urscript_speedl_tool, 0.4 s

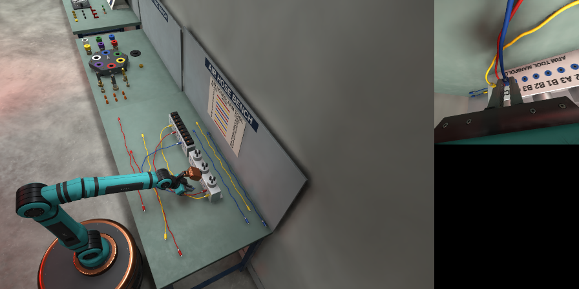R -36 1367 782, 63 75 21, -32 0 95, 13. Base. Camera 1450, 7 77 63, 100 -9 0

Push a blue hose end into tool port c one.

speedl(in_tool([-0.028, 0.006, 0.077, -0.11, -0.01, -0.13]), a=5)
rq_move(255)
set_base([0.000, 0.000, 0.000])
